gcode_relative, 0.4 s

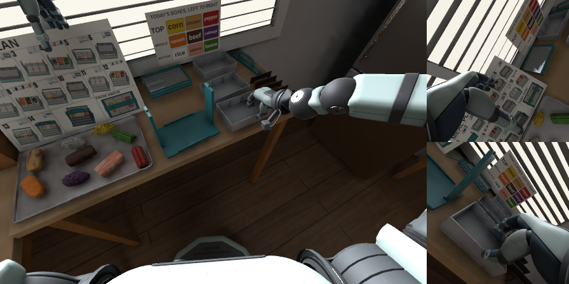R 542 -170 75, 27 10 -96, 88 37 29, 31, tips 13 14 105, 20 58 106, 5 58 105, -9 34 56. L 543 298 324, -1 0 -100, -100 -10 1, 81, tips 13 10 103, 18 -89 104, 3 -89 105, -11 -90 102. Base. Head -4 55. Camera 126 -6 502, 57 -4 -82, -7 -100 0

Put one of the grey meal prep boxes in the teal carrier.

T1 G91 G1 X0.9 Y-0.6 Z-10.2 A0.1 B-0.5 C0.8 S23.1
T1 M100 (thumb) 0.0 2.6 -0.1
T1 M100 (middle) 0.0 -2.8 0.0
T1 M100 (ring) 1.2 0.1 -0.5
T2 G91 G1 X-0.3 Y0.5 Z0.0
